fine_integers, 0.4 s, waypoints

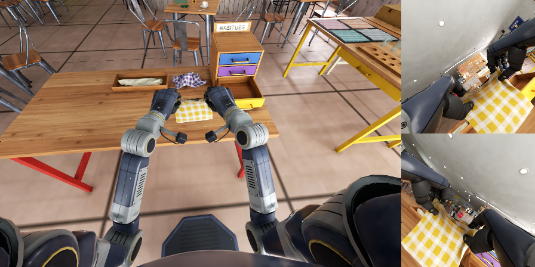R 532 -72 274, 70 26 -67, 62 23 75, 0, tips 15 44 122, 17 58 126, 4 55 125, -13 49 121, -27 51 110. L 534 38 274, 69 -28 -67, -62 24 -74, 0, tips 17 -43 122, 16 -58 126, 4 -55 125, -12 -49 122, -27 -51 110. Base. Head -6 54. Camera 102 -2 662, 58 -6 -81, -10 -100 0
53185,-7165,27359,14350,20531,9202,0,1515,4393,12196,1695,5774,12626,401,5504,12485,-1262,4917,12149,-2723,5116,10955,53438,3782,27375,-14138,20822,-9336,0,1676,-4307,12227,1595,-5764,12637,391,-5460,12521,-1231,-4851,12172,-2744,-5098,10962,0,0,0,-976,9494

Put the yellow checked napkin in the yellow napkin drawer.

53309,-7405,27273,14378,20540,9232,0,1911,6679,11017,1944,3675,11815,451,4732,12089,-1262,4980,12148,-2734,5154,10955,53563,3594,27308,-14141,20825,-9312,0,1870,-6718,11016,1974,-3591,11772,431,-4700,12138,-1232,-4845,12172,-2736,-5095,10963,5096,-8109,-34,-973,9493
